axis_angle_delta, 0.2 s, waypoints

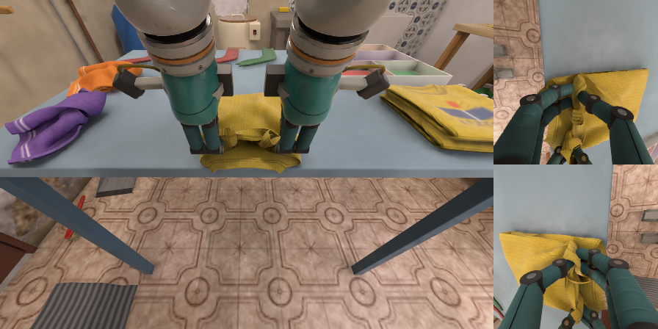R 431 -67 36, 37 0 -93, -93 0 -37, 0, tips 0 -9 144, 12 8 146, -12 7 145. L 432 57 37, 37 0 -93, 93 -1 37, 4, tips 0 11 144, 12 -10 145, -12 -10 145. Base. Head 0 46. Camera 189 0 220, 70 0 -72, 0 -100 0

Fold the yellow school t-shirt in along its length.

right position: -0.6 -0.1 0.1; rotation: 0.00 1.00 0.00 4.5; thumb: 0.0 -0.2 0.0; index: 0.0 0.3 0.0; middle: 0.0 0.3 0.1
left position: -0.6 0.0 0.1; rotation: 0.00 1.00 0.00 4.5; gripper: 0.5; thumb: 0.0 0.3 0.0; index: 0.0 -0.3 0.0; middle: 0.0 -0.3 0.0
